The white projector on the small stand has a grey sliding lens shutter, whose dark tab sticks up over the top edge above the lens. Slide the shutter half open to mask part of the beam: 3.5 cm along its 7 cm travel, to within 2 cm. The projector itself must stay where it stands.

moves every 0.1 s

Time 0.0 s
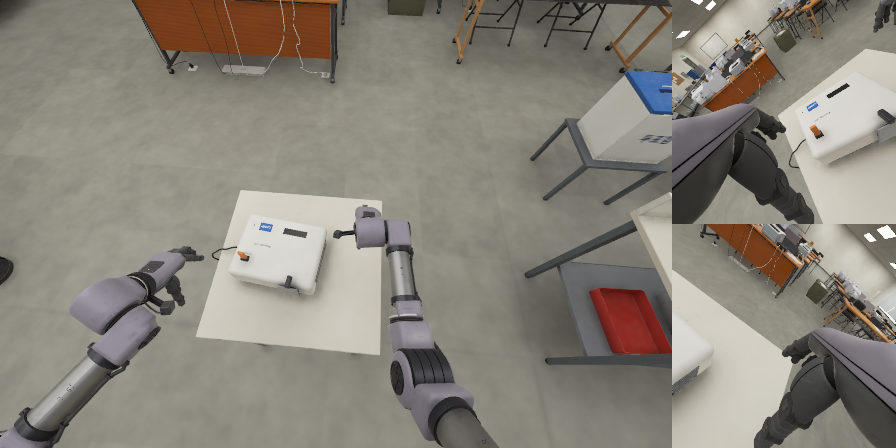C562 R517695349501600500509500600096t515488623i526605624m505606625r484606622l460602603e536637245 L404665299500600500491500400096t515512623i526395624m505394625r484394622l460398603e371616198

hold
L503502501500503500500t500497501i500503501m500504500r500504500l501503501
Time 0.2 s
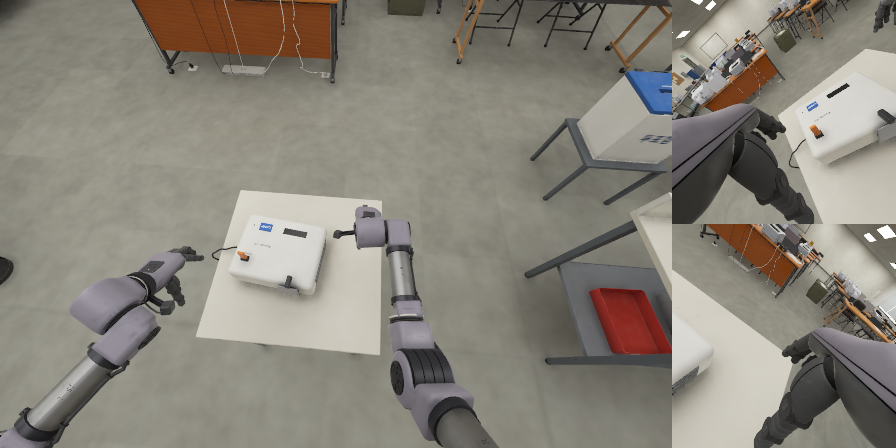C562 R517695349501600500509500600096t515488623i526605624m505606625r484606622l460602603e536637245 L404665299500600500491500400096t515512623i526395624m505394625r484394622l460398603e371616198

L508504502500507500500t500493501i499507501m500507500r501507500l501505503
L514507503500512500500t500490501i499510501m500510500r501510500l501507503
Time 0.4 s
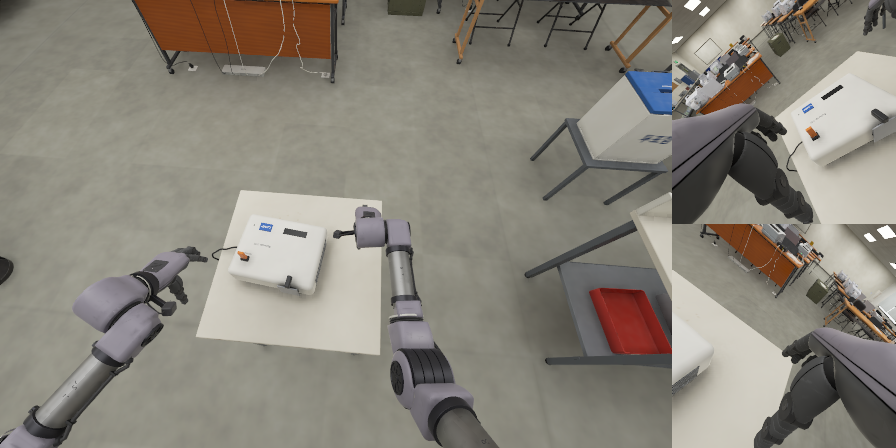C562 R517695349501600500509500600096t515488623i526605624m505606625r484606622l460602603e536637245 L406667299500600500484500401092t515506624i525401626m505399625r484400622l461402605e373619198

L519509504500516500500t500490500i499510500m500510500r501510500l501505503
L522510505500518500500t500490500i499509500m500510500r501510500l501505502
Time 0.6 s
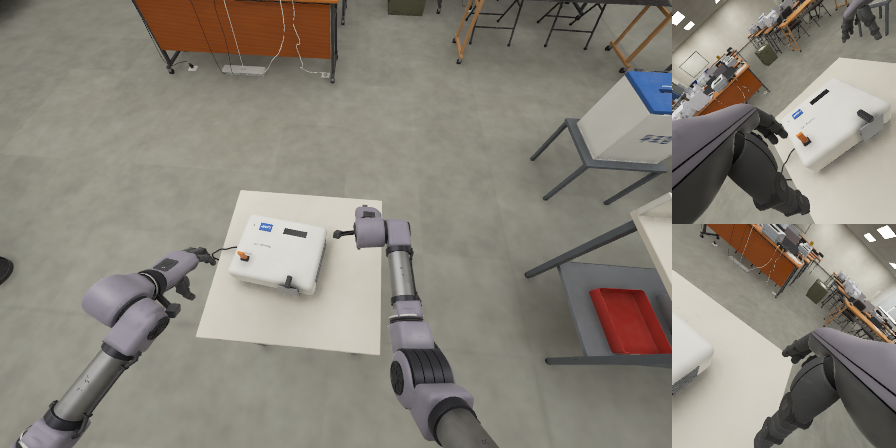C562 R517695349501600500509500600096t515488623i526605624m505606625r484606622l460602603e536637245 L411669300500600500471500404078t515500624i525408626m505406625r485406622l462406607e378625199

L523510505500518500500t500490500i499509500m500510500r501510500l501506503
L523509505500519500500t500489500i499510500m500511500r501510500l502508502
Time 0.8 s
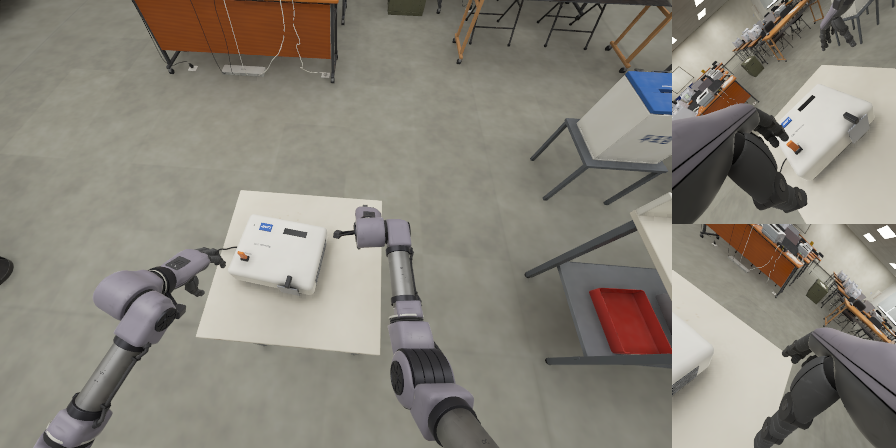C562 R517695349501600500509500600096t515488623i526605624m505606625r484606622l460602603e536637245 L416671301500600500458500409065t515493624i524413626m505413625r486413622l463410609e384631201

L523509505500519500500t500489500i499510500m500511500r501510500l502509501
L523509505500518500500t500489500i499510500m500511500r501511500l502510500
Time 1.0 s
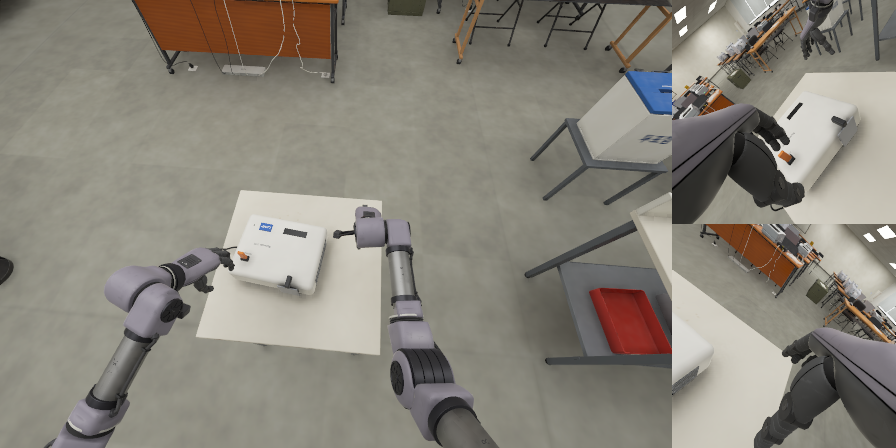C562 R517695349501600500509500600096t515488623i526605624m505606625r484606622l460602603e536637245 L421673303500600500445500416051t515486624i523420626m505420625r486420622l464417609e389635204

L524509505500519500500t500495500i500502500m500501500r500505500l502508500
L523509505500519500500t501482497i499509498m500505499r500504500l501506500
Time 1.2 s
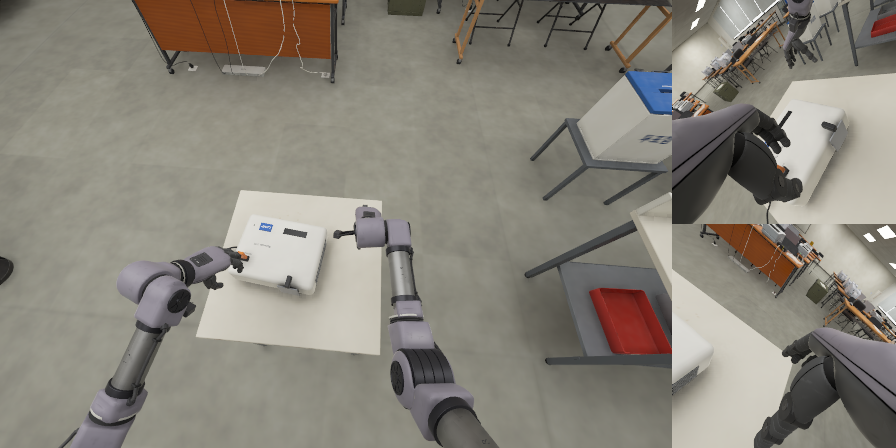C562 R517695349501600500509500600096t515488623i526605624m505606625r484606622l460602603e536637245 L426675304500600500433500425045t515482624i523423626m505422625r487424622l465422609e395640207

L523509506500519499500t500501500i500503500m500503500l500502500
L523509505500519499500t500502500i500501500m500501500l500502500
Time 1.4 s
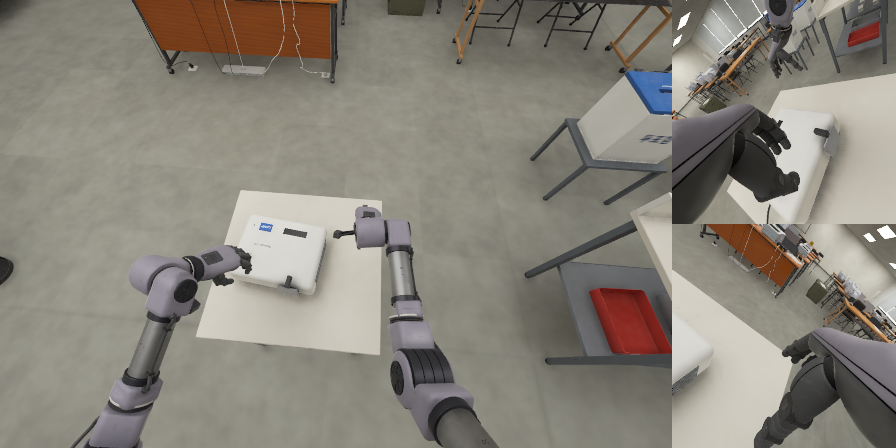C562 R517695349501600500509500600096t515488623i526605624m505606625r484606622l460602603e536637245 L431677305500600500423500436037t516478624i523427625m505426625r487425622l466424609e401643211

L524510505500519500500t499506501m500500501
L523510505500518500500
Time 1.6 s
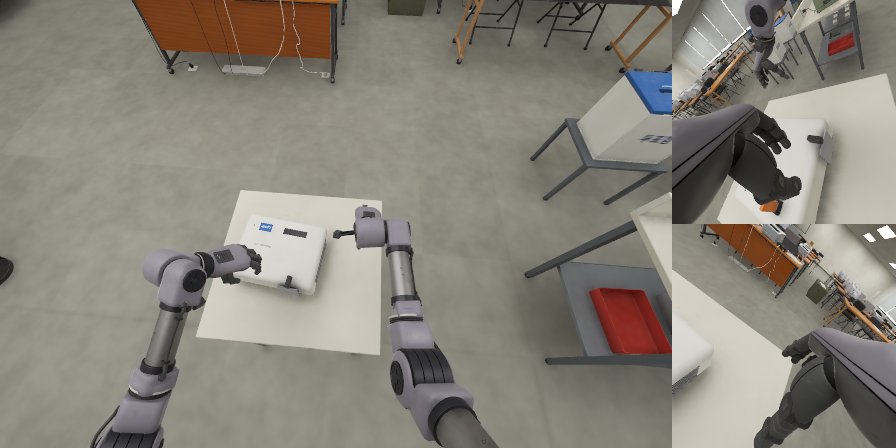C562 R517695349501600500509500600096t515488623i526605624m505606625r484606622l460602603e536637245 L437680306500600500415500447041t515481624i523426625m505425626r487425622l466425609e408646215

L522510505500519500500m500501500
L521510505500519500500
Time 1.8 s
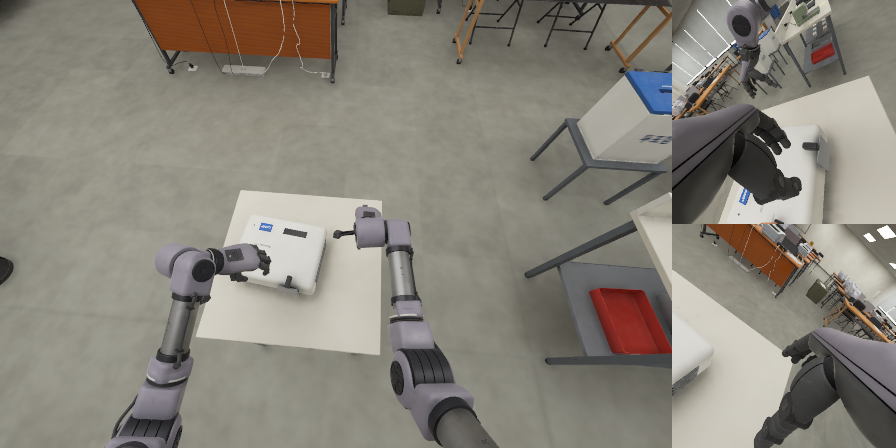C562 R517695349501600500509500600096t515488623i526605624m505606625r484606622l460602603e536637245 L441682307500600500408501460041t515481624i523425625m505425626r487425622l466425609e414647220

L521511505500518500500
L520512504499518500500
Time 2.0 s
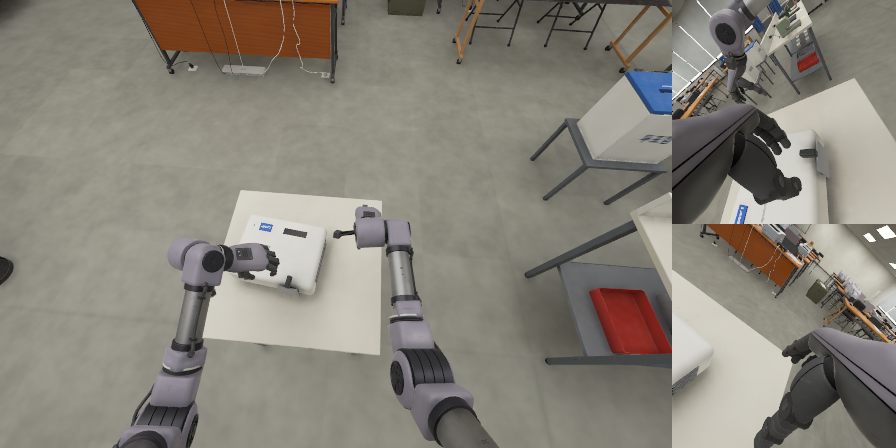C562 R517695349501600500509500600096t515488623i526605624m505606625r484606622l460602603e536637245 L446684308500600500404501473041t515481624i523425625m505426625r487425622l466425609e420648224

L520513504499519500500
L518513505500519500500
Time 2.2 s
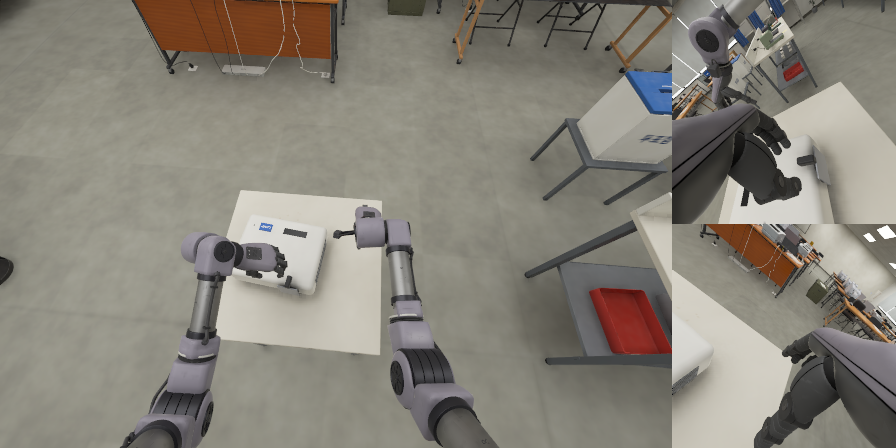C562 R517695349501600500509500600096t515488623i526605624m505606625r484606622l460602603e536637245 L450687309501600500401501488041t515481624i523425625m505426625r487425622l466425609e426648229

L517514504500518501500
L516514503500517501500
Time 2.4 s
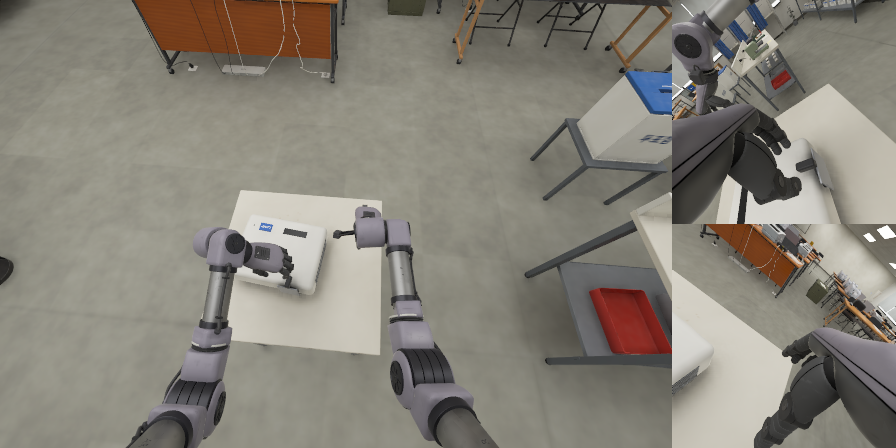C562 R517695349501600500509500600096t515488623i526605624m505606625r484606622l460602603e536637245 L454691310500600500400500502041t515481624i523425625m505426625r487425622l466425609e432648233

L514513503500516500500
L510511502500513500500
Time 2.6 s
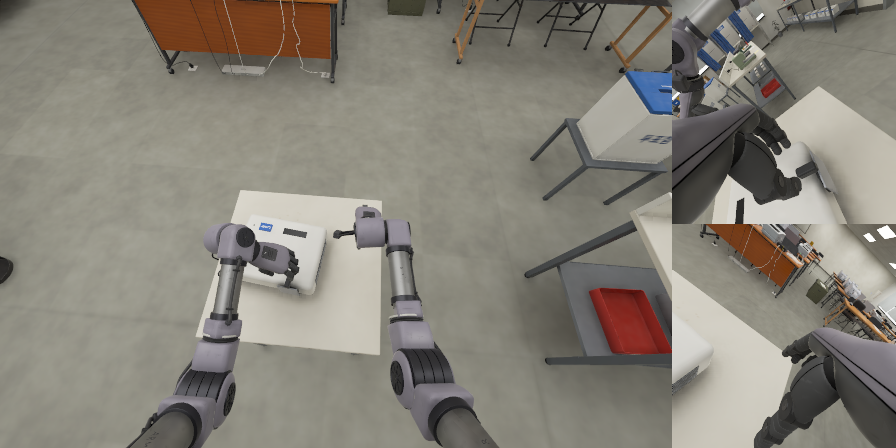C562 R517695349501600500509500600096t515488623i526605624m505606625r484606622l460602603e536637245 L457693310500600500401500513041t515481624i523425625m505426625r487425622l466425609e436647237

L506509501500510500500
L504506501500506500500
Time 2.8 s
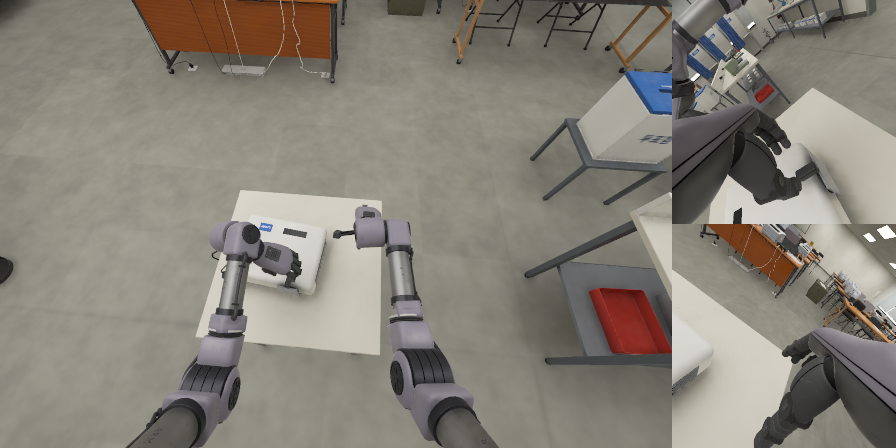C562 R517695349501600500509500600096t515488623i526605624m505606625r484606622l460602603e536637245 L458695310500600500402500520041t515481624i523425625m505426625r487425622l466425609e438646239

hold
hold
L500501500l500501500
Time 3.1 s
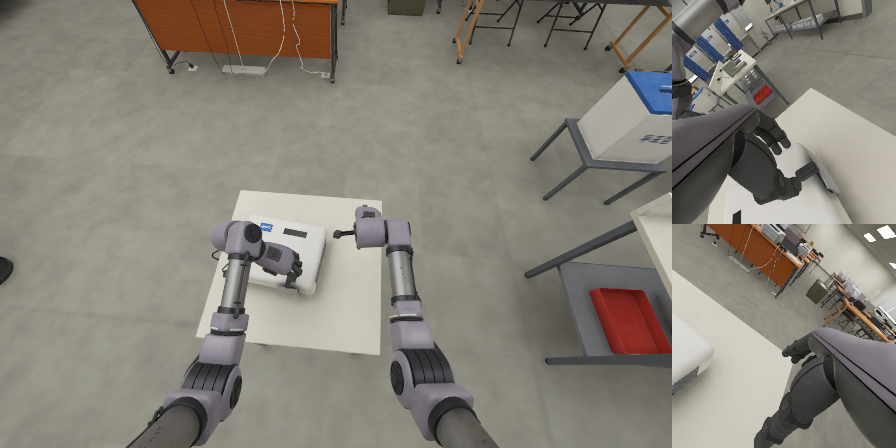C562 R517695349501600500509500600096t515488623i526605624m505606625r484606622l460602603e536637245 L458695310500600500402500521041t515481624i523425625m505426625r487425622l466425609e439646240

L500509500t500497500i500501500m500501500r500501500
L500517499t501493499i500504499m500502499r500504500l501504500
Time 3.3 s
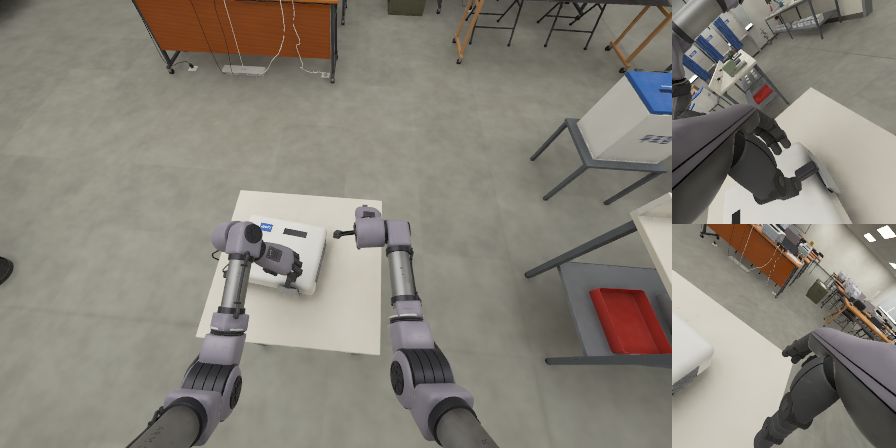C562 R517695349501600500509500600096t515488623i526605624m505606625r484606622l460602603e536637245 L458697311500600500402500521040t515480624i523426625m505426625r487426622l466425609e439646240

L501522499t500497500i500503500m500503500r500503500l501503500
L501523499t500499500i500501500m500501500r500504500l501504500
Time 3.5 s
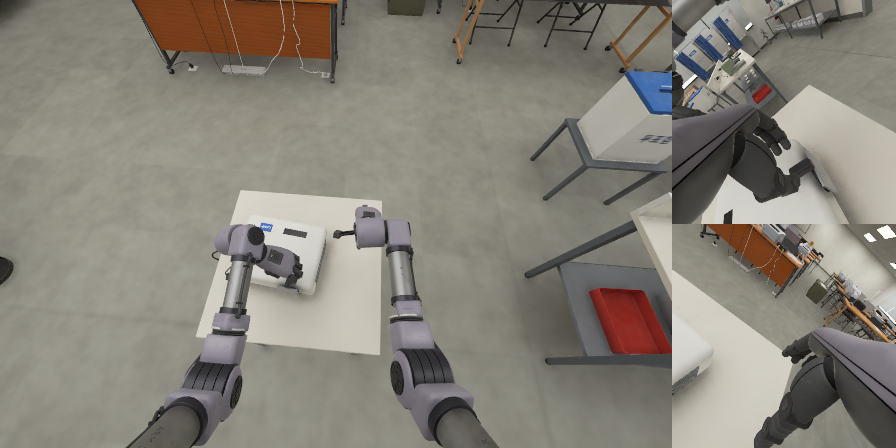C562 R517695349501600500509500600096t515488623i526605624m505606625r484606622l460602603e536637245 L458702310500600499402500521033t515476624i523428625m505428625r487428622l467428609e439646240

L500521500501500500500t500495499i500502500m500502500r500504500l501503500
L499517500t500499500i500502500m500502500r500503500
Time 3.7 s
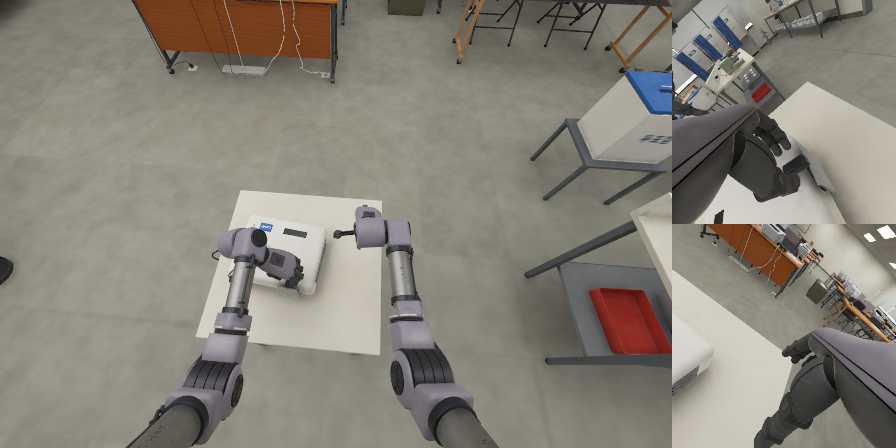C562 R517695349501600500509500600096t515488623i526605624m505606625r484606622l460602603e536637245 L458706310500600500402500521032t515476624i523429625m505428625r487431622l467430609e439646240

L500512500t500496500i500505500m500506500r500505500l501505500
L500507500t500494501i499507500m500508500r500505500
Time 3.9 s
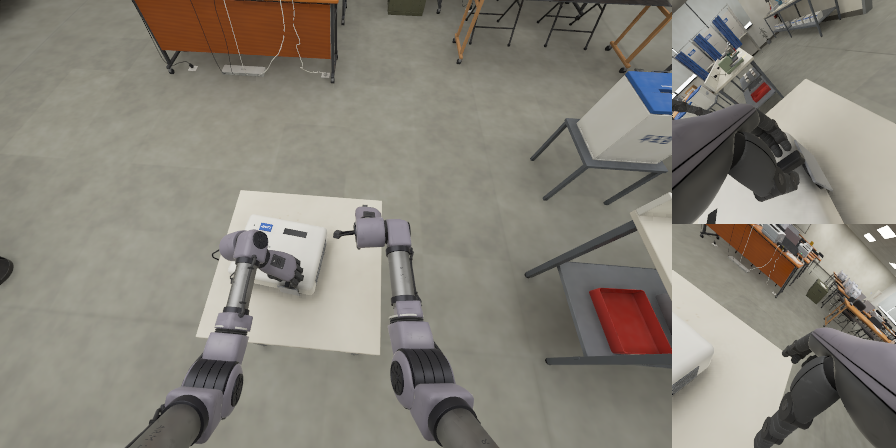C562 R517695349501600500509500600096t515488623i526605624m505606625r484606622l460602603e536637245 L458709310500600500402500521028t515474624i522431625m505431625r487433622l468432609e440646241

L500504500t500491500i499510500m500510500r500505500l501505500
Lt500497500i500504500m500505500r500505500l501505500
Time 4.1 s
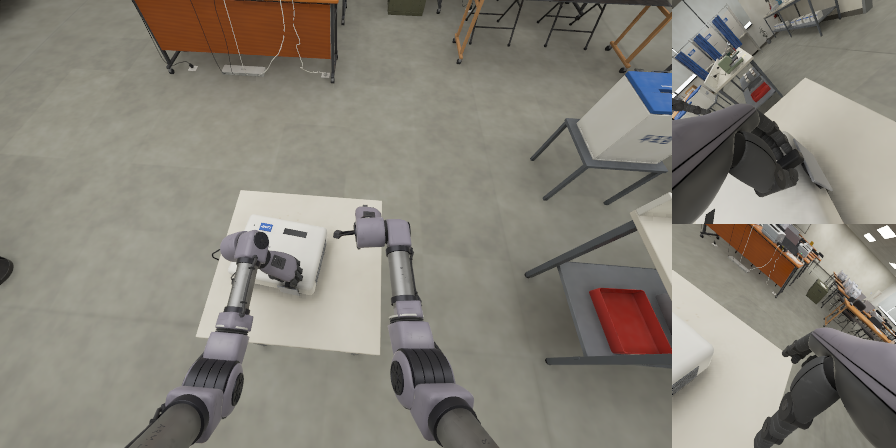C562 R517695349501600500509500600096t515488623i526605624m505606625r484606622l460602603e536637245 L458710310500600500402500521017t515469624i522437625m505437625r488437622l468435609e440646241

Lt500496500i500504500m500499500r500504500l501504500
Lt500497499i500501499m500500499r500505500l501505500
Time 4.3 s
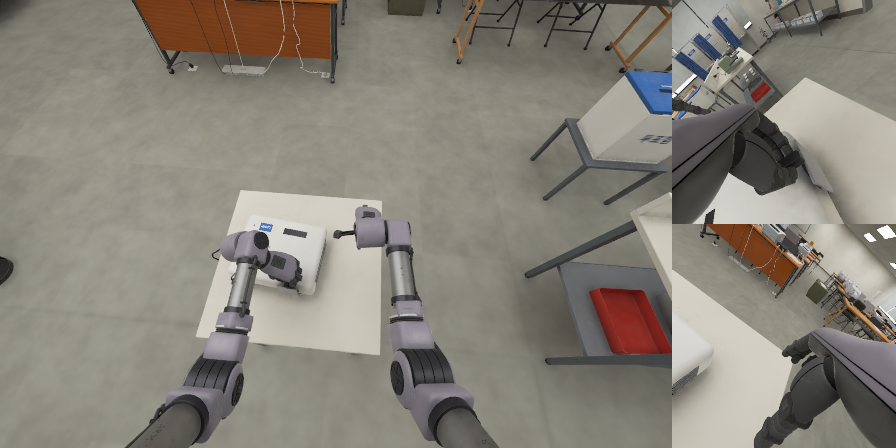C562 R517695349501600500509500600096t515488623i526605624m505606625r484606622l460602603e536637245 L458710310500600500402500521015t515468624i522438625m505438625r488439622l469438609e440646241

L499500500t501492498i500504499m500502499
L496500501t501488496i500506498m500504499
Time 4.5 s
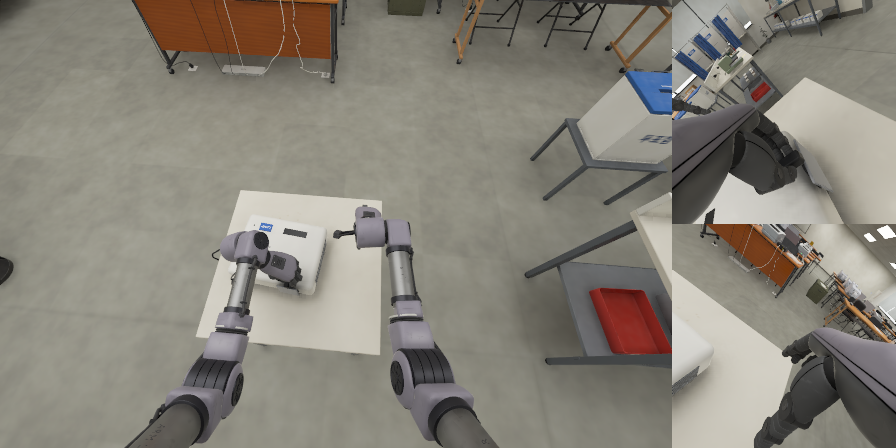C562 R517695349501600500509500600096t515488623i526605624m505606625r484606622l460602603e536637245 L458710310500600500402500521013t515466624i522438625m505438625r488442622l469441609e440646241

L491500502i499507498m500504499
L486500503i499508498m500505499r500501500l500501500
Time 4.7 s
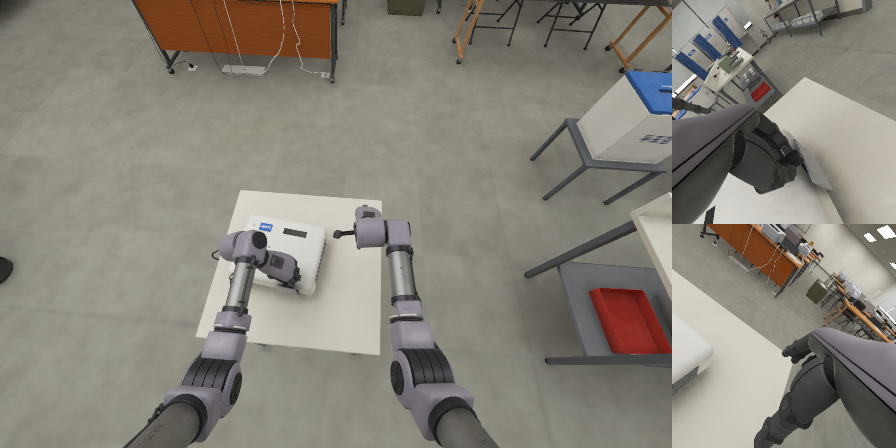C562 R517695349501600500509500600096t515488623i526605624m505606625r484606622l460602603e536637245 L456710311500600500402500521012t515465624i522438625m505438625r488443622l470442609e438645241

L483499504
L485499504m500505498
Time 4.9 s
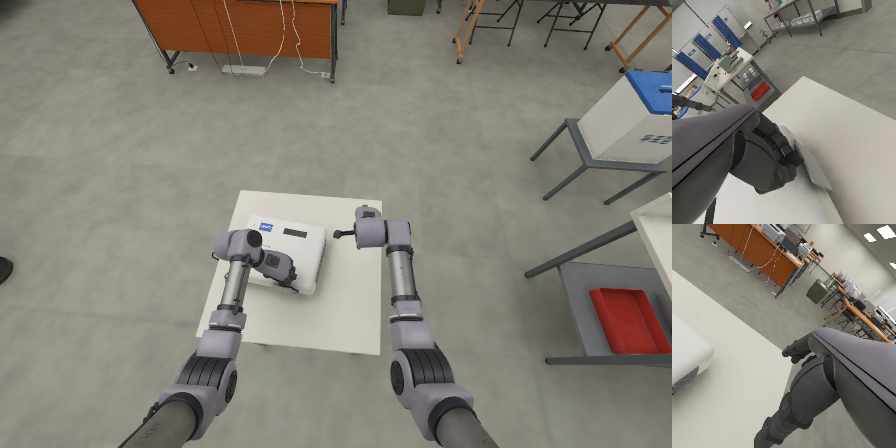C562 R517695349501600500509500600096t515488623i526605624m505606625r484606622l460602603e536637245 L453710311500600500402500521012t515465624i522439625m505438625r488443622l470442609e436645242

L488500503t501489496
hold
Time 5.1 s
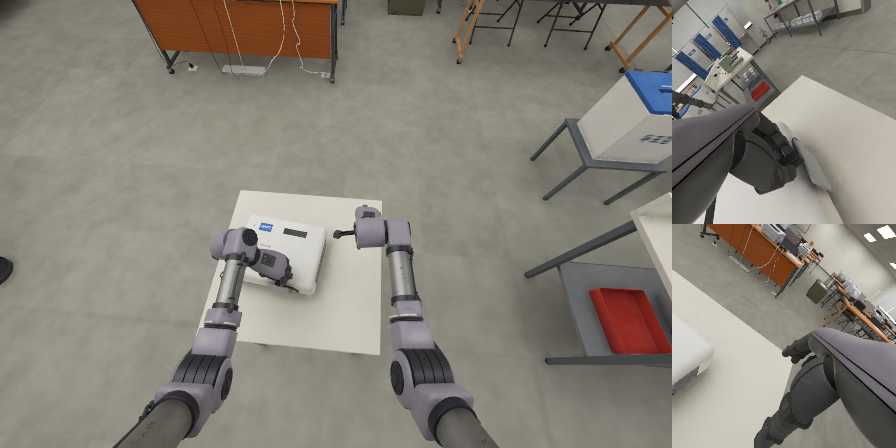C562 R517695349501600500509500600096t515488623i526605624m505606625r484606622l460602603e536637245 L450710312500600500402500521012t515465624i522439625m505439625r488444622l470443609e434645243

hold
hold
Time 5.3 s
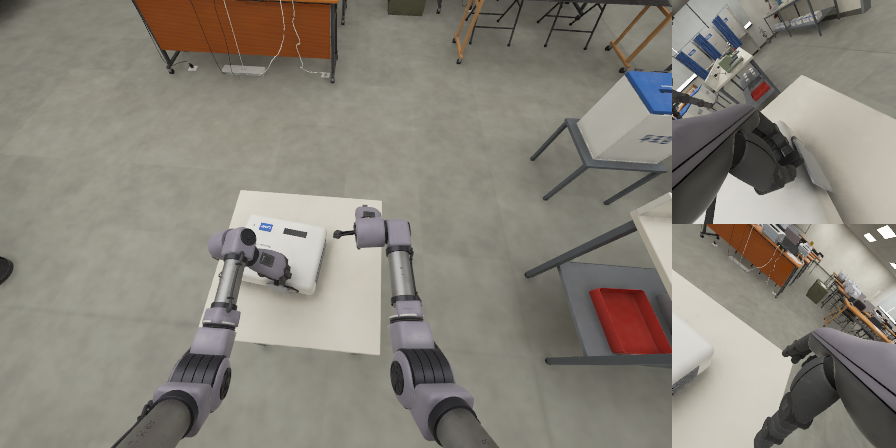C562 R517695349501600500509500600096t515488623i526605624m505606625r484606622l460602603e536637245 L450710312500600500402500521012t515466624i522439625m505439625r488444622l470443609e434644243

L500499500t501494499i500504499m500502500
L500498500t500499500i500499500m500499500
L500494500t500501500r500499500l500499500
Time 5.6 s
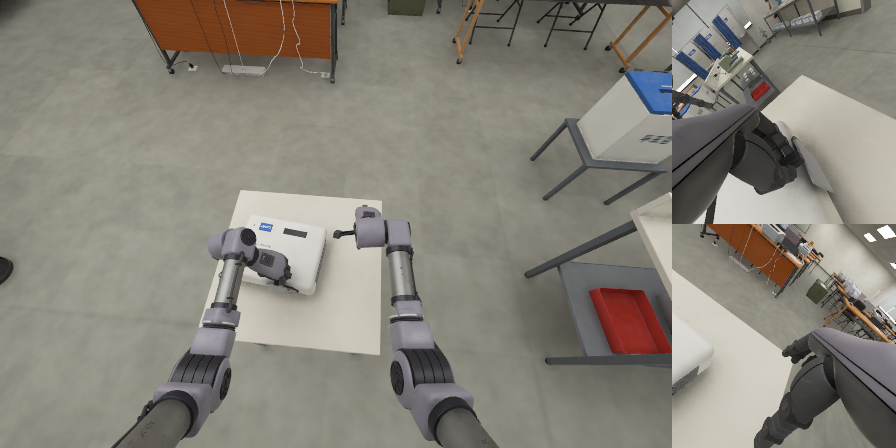C562 R517695349501600500509500600096t515488623i526605624m505606625r484606622l460602603e536637245 L450710312500600500402500521013t515466624i522438625m505438625r488444622l470443609e434645243

L500488500i500499500
L499477497i500499500m500499500r500498500l500498500
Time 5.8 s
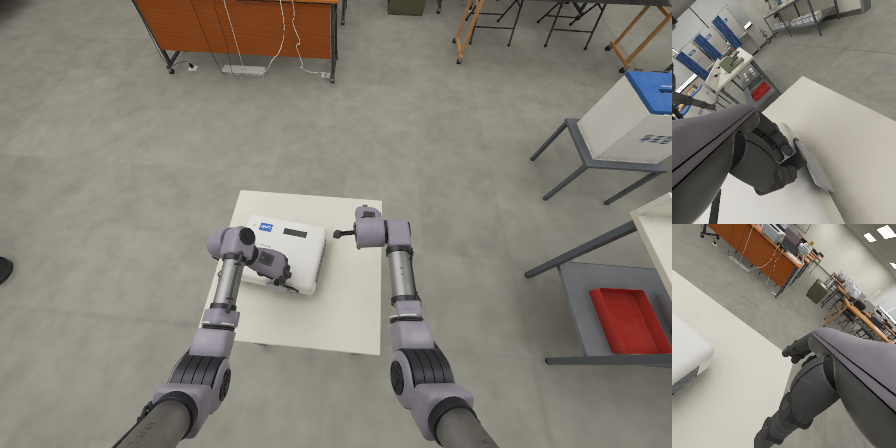C562 R517695349501600500509500600096t515488623i526605624m505606625r484606622l460602603e536637245 L450708312500600500402500521014t515467624i522438625m505438625r488443622l470442609e433645242

L499466492t500503500i500497500m500497500r500496500l499496500
L498459485t500507500i501494500m500494500r499491500l498490500
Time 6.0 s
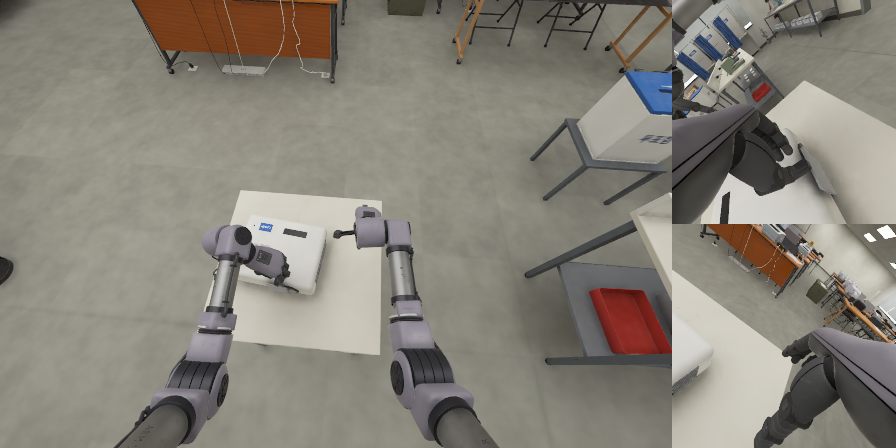C562 R517695349501600500509500600096t515488623i526605624m505606625r484606622l460602603e536637245 L450700310500600501402500521016t515467624i522437625m505436625r488441622l469440609e432646239

L498458480t500510500i501492500m500491500r499488500
L498466478t500512500i501490500m500490500r499487500l497488500
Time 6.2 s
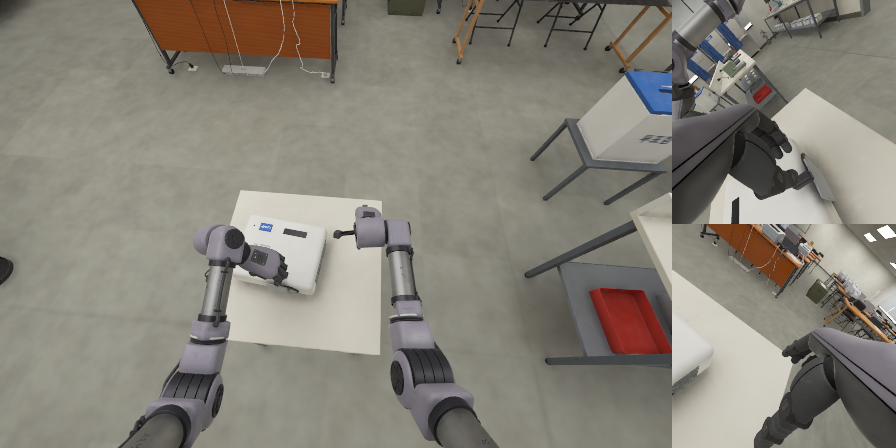C562 R517695349501600500509500600096t515488623i526605624m505606625r484606622l460602603e536637245 L449691306500600501402500521027t515473624i522432625m505431625r488434622l468433609e430647235

L498476480t500511500i501490500m500490500r499489500l498488500
L499487488m500494500r499492500
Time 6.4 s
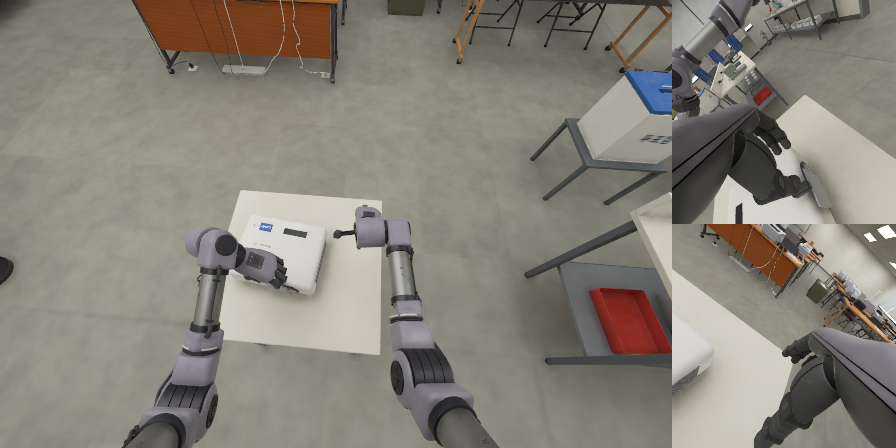C562 R517695349501600500509500600096t515488623i526605624m505606625r484606622l460602603e536637245 L449685302500600501402500521041t515481624i523425626m505424625r487426622l466425609e428648231

hold
L500500500
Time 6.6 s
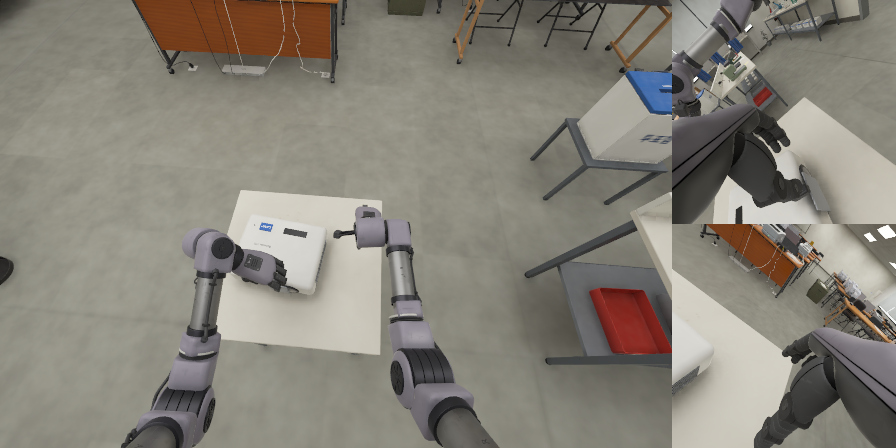C562 R517695349501600500509500600096t515488623i526605624m505606625r484606622l460602603e536637245 L449684301500600501402500521047t515484624i523422625m505422625r486422622l465422609e427648230

hold
hold
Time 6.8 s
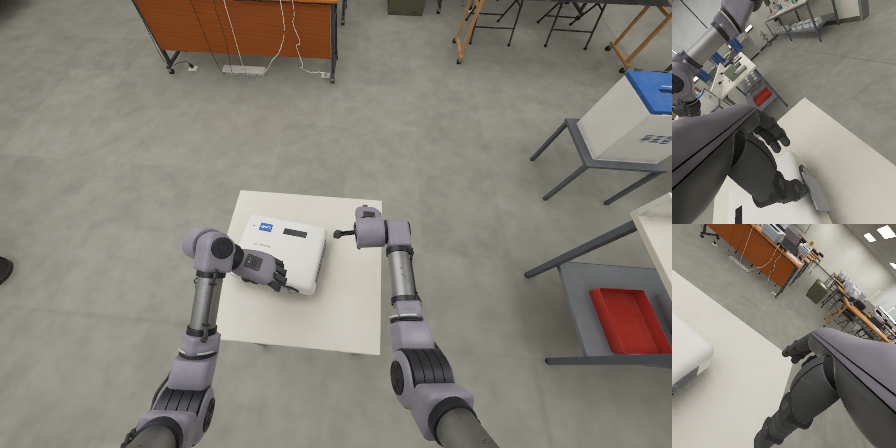C562 R517695349501600500509500600096t515488623i526605624m505606625r484606622l460602603e536637245 L449684301500600500402500521047t515484624i523422625m505422625r486422622l465421609e427648230

hold
hold
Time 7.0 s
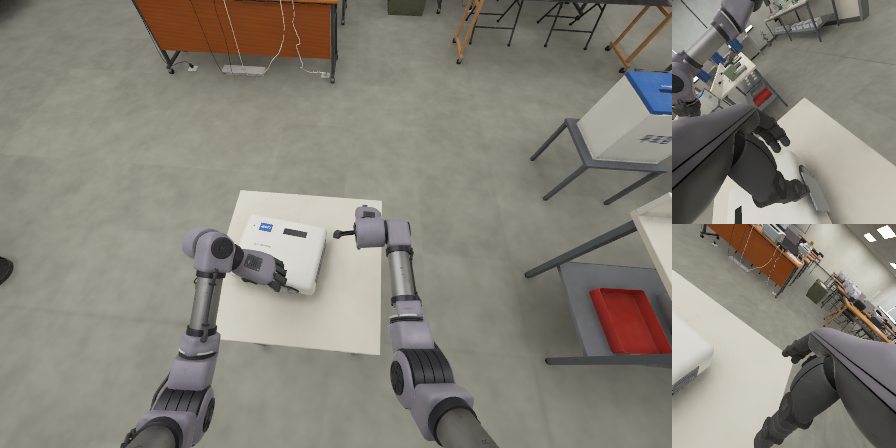C562 R517695349501600500509500600096t515488623i526605624m505606625r484606622l460602603e536637245 L449684301500600500402500521047t515484624i523422625m505422625r486422622l465421609e427648230

hold
hold
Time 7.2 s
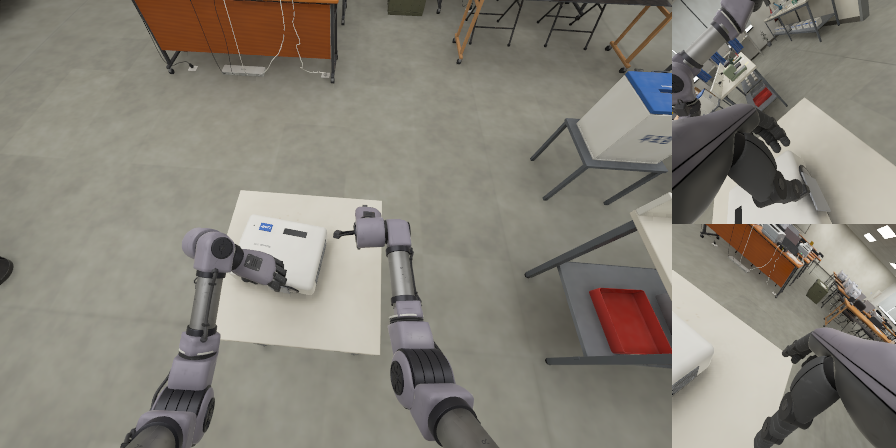C562 R517695349501600500509500600096t515488623i526605624m505606625r484606622l460602603e536637245 L449684301500600500402500521047t515484624i523422625m505422625r486422622l465421609e427648230

hold
hold
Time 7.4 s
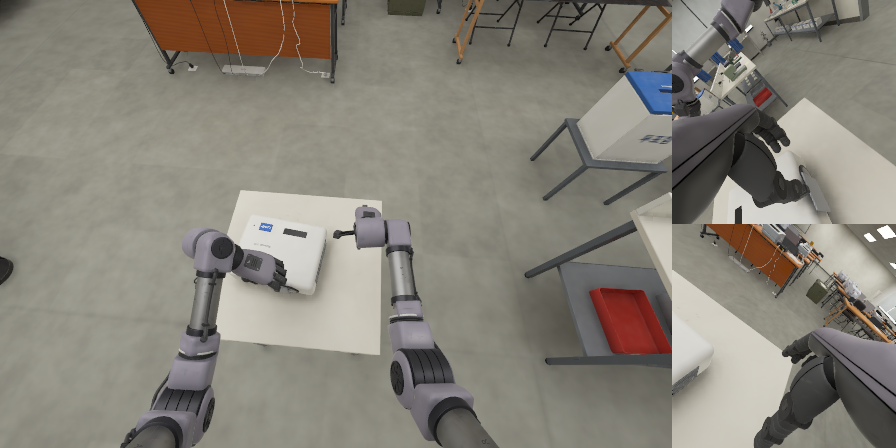C562 R517695349501600500509500600096t515488623i526605624m505606625r484606622l460602603e536637245 L449684301500600500402500521047t515484624i523422625m505422625r486422622l465421609e427648230

done
